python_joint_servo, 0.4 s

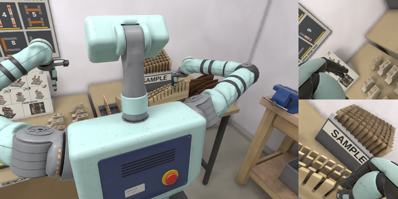R joints 71 97 -69 103 90 -51 54, 539 -426 144, 5 4 -100, 99 -9 5, 2, tips 14 31 105, 18 44 106, 4 46 104. L joints 81 65 -43 109 105 -113 94, 537 202 263, 0 0 -100, -100 0 0, 81, tips 13 10 103, 18 -89 104, 3 -89 105. Torso joints 231. Base. Camera -317 132 658, 77 -36 -52, -40 -92 4
right.servo_j([1.235, 1.696, -1.200, 1.806, 1.578, -0.898, 0.949])
right.gripper.move(0.002)
right.move_thumb(0.014, 0.031, 0.105)
right.move_index(0.018, 0.044, 0.106)
right.move_middle(0.004, 0.046, 0.104)
left.servo_j([1.422, 1.139, -0.746, 1.911, 1.825, -1.977, 1.643])
left.gripper.move(0.081)
left.move_thumb(0.013, 0.010, 0.103)
left.move_index(0.018, -0.089, 0.104)
left.move_middle(0.003, -0.089, 0.105)
torso.move(0.231)
base.move(0.000, 0.000, 0.000)

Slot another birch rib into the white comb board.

right.servo_j([1.222, 1.694, -1.203, 1.808, 1.559, -0.881, 0.955])
right.gripper.move(0.000)
right.move_thumb(0.015, 0.041, 0.102)
right.move_index(0.017, 0.040, 0.104)
right.move_middle(0.003, 0.043, 0.103)
